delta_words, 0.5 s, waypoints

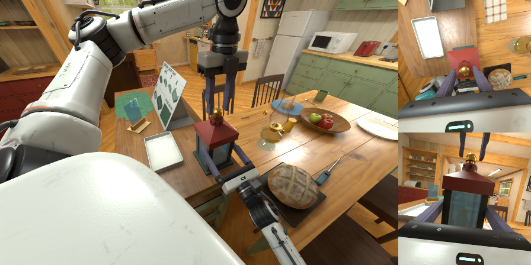R 75 390 360, -43 -17 89, 90 0 44, 112. L 62 233 386, 0 100 0, 90 0 45, 52. Base. Head 45 41. Camera 500, 0 66 75, 100 0 0

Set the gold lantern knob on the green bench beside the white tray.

R right 0 tipaway 0 close 7 L down 16 B500500500 E500500
